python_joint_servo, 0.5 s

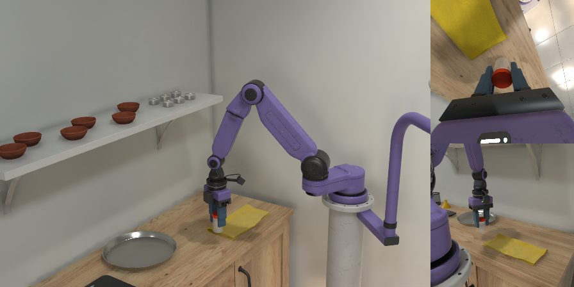R joints -18 47 37 120 0 23 -53, 412 -118 85, 0 0 -100, -40 92 0, 37. Camera 663 1489 896, -15 -94 -31, -99 16 -3
arm.servo_j([-0.307, 0.817, 0.640, 2.098, 0.002, 0.401, -0.919])
arm.gripper.move(0.037)

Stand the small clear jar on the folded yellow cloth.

arm.servo_j([-0.210, 0.967, 0.597, 2.176, -0.001, 0.367, -1.163])
arm.gripper.move(0.034)
